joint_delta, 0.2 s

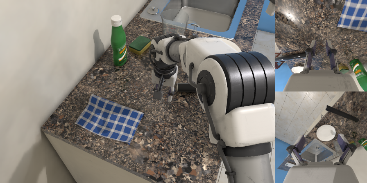R joints 133 0 36 0 -96 0, 680 -249 314, 0 0 -100, 0 100 0, 96. L joints 131 -10 75 10 -56 -37, 653 158 96, 1 -4 -100, 62 79 -3, 30. Torso joints 639. Camera 194 397 738, 61 -19 -77, -33 -94 -3

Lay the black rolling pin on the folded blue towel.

L477487451531482320500
